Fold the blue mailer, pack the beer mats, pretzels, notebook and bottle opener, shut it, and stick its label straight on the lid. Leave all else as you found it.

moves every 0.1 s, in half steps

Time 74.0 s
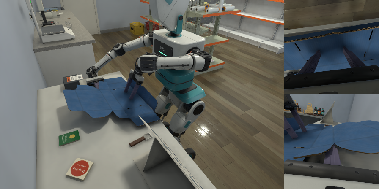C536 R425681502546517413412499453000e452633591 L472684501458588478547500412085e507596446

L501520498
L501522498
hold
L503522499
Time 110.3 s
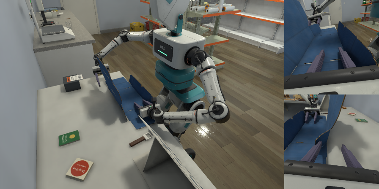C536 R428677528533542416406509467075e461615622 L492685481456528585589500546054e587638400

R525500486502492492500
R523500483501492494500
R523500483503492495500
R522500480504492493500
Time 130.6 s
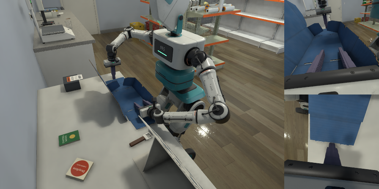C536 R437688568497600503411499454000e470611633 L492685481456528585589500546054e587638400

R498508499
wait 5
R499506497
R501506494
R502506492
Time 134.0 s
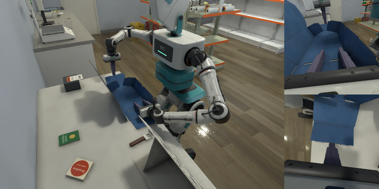C536 R439676563499600498411499455000e470609632 L492685481456528585589500546054e587638400

R509488482491500495500
R509488484493500496500
R508490486494498494500
R507494488494498494500
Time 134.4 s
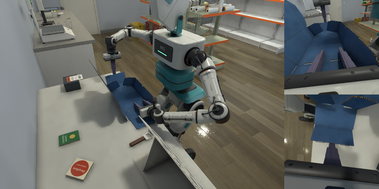C536 R441673561502600494411499454000e470608633 L492685481456528585589500546054e587638400

R505494487493500496500
R504496488493500496500
R503498490
R502500492
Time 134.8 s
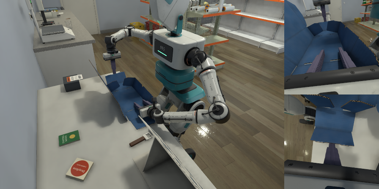C536 R441672560504599491411499455000e471608633 L492685481456528585589500546054e587638400

R501500494498500499500
hold
R500502496
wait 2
R500502496496500498500
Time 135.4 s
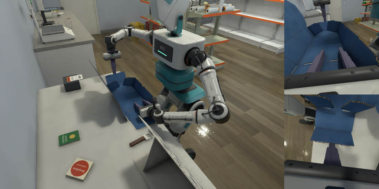C536 R441672560504599490411499455000e471608634 L492685481456528585589500546054e587638400

R500502496493500496500
R501502494489500494500
R502502492486498492500
R502502492486498492500
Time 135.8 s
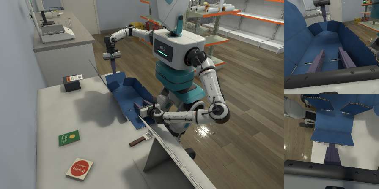C536 R442672559508598483411499454000e473608636 L492685481456528585589500546054e587638400

R502502492484500491500
R502504492484500491500
R501506494484500491500
R503506495484500491500
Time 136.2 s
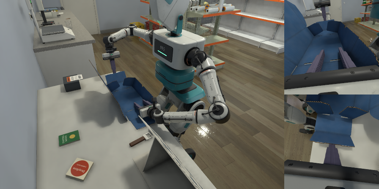C536 R442673558513595472411499454000e477607638 L492685481456528585589500546054e587638400

R502504492484500491500
R502504492484500491500
R502504492484500491500
R503506490484500491500
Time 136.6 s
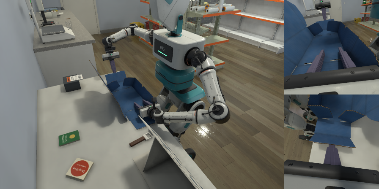C536 R443673557519590460411499455000e479607640 L492685481456528585589500546054e587638400

R503510490484500491500
R504512488486500492500
R506512485488500493500
R509510480491500495500
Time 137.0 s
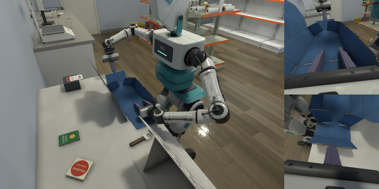C536 R444676554524583450411499454000e480607640 L492685481456528585589500546054e587638400

R511506476498500499500
R510494478507500504500
R507480479512500507500
R506478480514496508500
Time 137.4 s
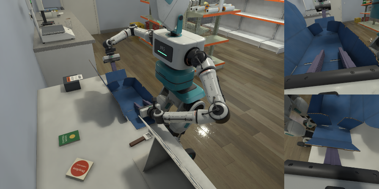C536 R446674550522586453411499455000e478608639 L492685481456528585589500546054e587638400

R507480483513494509500
R509482484512492511500
R508484486510490510500e481494485
R504486488509490509500
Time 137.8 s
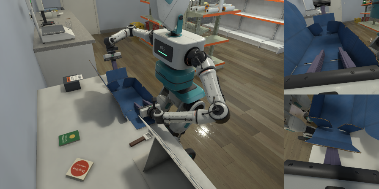C536 R448670547518591463414496449000e474608636 L492685481456528585589500546054e587638400

R501488489507490508500
R501490489507488508500
R502492488505484507500
R502494488503484506500
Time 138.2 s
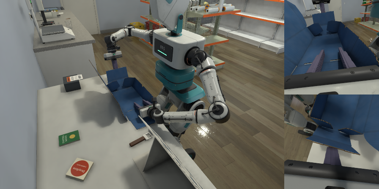C536 R449667545515594470420493441000e470607633 L492685481456528585589500546054e587638400

R503494490503486506500
R502496492505486507500
R502496492505484507500
R501496494503486506500
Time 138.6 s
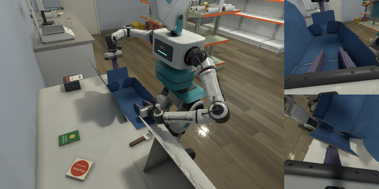C536 R449666543512596475428491432000e467608630 L492685481456528585589500546054e587638400

R502498496503488506500
R502500496503490504500
R499500497504492502500
R499500497502496501500
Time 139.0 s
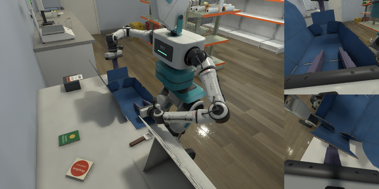C536 R450665543511597478433490426000e466608628 L492685481456528585589500546054e587638400

hold
hold
R498502499
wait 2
R500498496499494502500
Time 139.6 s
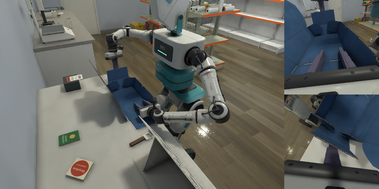C536 R450665543510597478434490426000e466608628 L492685481456528585589500546054e587638400

R503496495501486503500
R504494493503480504500e488490489
R503492490503474506500e487490486
R504492488502472508500
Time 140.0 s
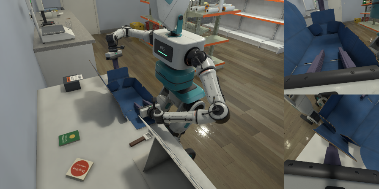C536 R450664541510598480446489417000e464606626 L492685481456528585589500546054e587638400

R504492488502470508500
R506492489502468508500
R506492489502468508500
R504492488503468506500
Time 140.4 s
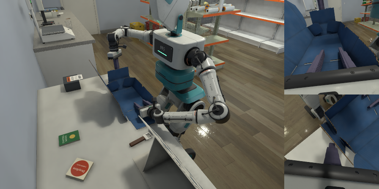C536 R452661539507598484468487406000e461606622 L492685481456528585589500546054e587638400

R503492490503470506500
R503490490503470506500
R506490489504468505500
R504492488504468505500
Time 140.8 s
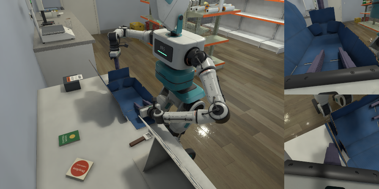C536 R453659537506599489492489401000e458606618 L492685481456528585589500546054e587638400

R506492489503468506500
R507492488503470506500
R507492488506470506500
R505494487506468506500
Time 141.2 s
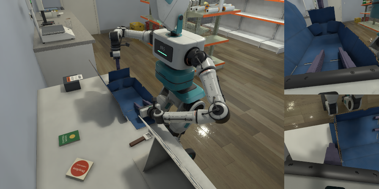C536 R455657535503600493517493402000e455605613 L492685481456528585589500546054e587638400

R503494486505468503500
R503494486505472503500
R504496488505474503500e490490476
R503500490505478503500e492490485
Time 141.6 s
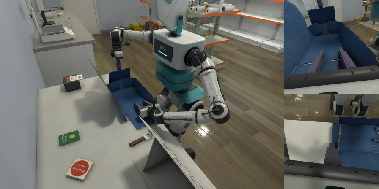C536 R456656532501600498539498408000e452603607 L492685481456528585589500546054e587638400

R502500492504484502500
R501500494
hold
hold
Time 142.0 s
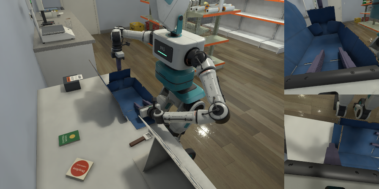C536 R456656531500600500545500411000e451603605 L492685481456528585589500546054e587638400

hold
R497502496500500500540
R498504495500500500540
R499506493500500500540
R500508491500500500540
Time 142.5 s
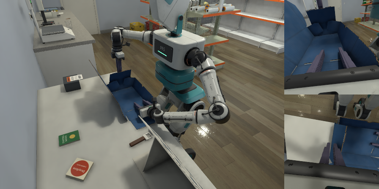C536 R456656530500600500546500411023e451603604 L492685481456528585589500546054e587638400

R502508492500500500540
R503508490500500500528
R506508489
R505506491
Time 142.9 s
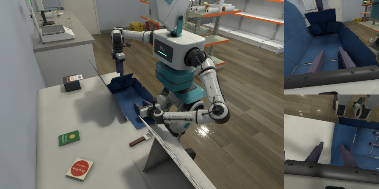C536 R457657528499600499546500411062e450603602 L492685481456528585589500546054e587638400

R504506493
R501506494
R500504496
hold
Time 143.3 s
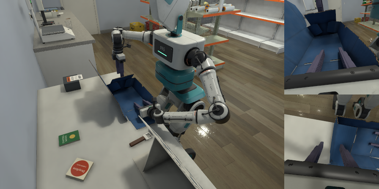C536 R458658527499600499546500411062e450604601 L492685481456528585589500546054e587638400

hold
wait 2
R499506497
R500510496
R499514493
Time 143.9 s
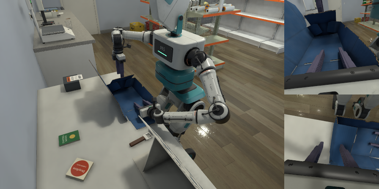C536 R458658527499600499546499411062e450604601 L492685481456528585589500546054e587638400

R499518493
R499520493
R502520492
R502522492
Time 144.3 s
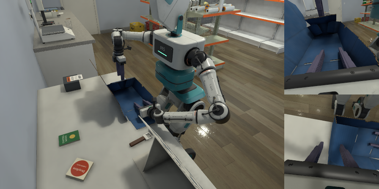C536 R459661525500600499546499411062e449605600 L492685481456528585589500546054e587638400

R502524492
R500524491
R500526491
R500530491
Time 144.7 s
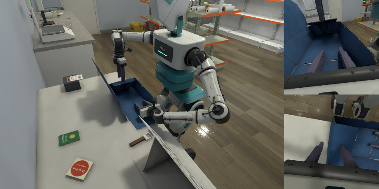C536 R460664524500600498546499411061e449606598 L492685481456528585589500546054e587638400

R503534490
R503538490 L504534493
R501542489
R502546488
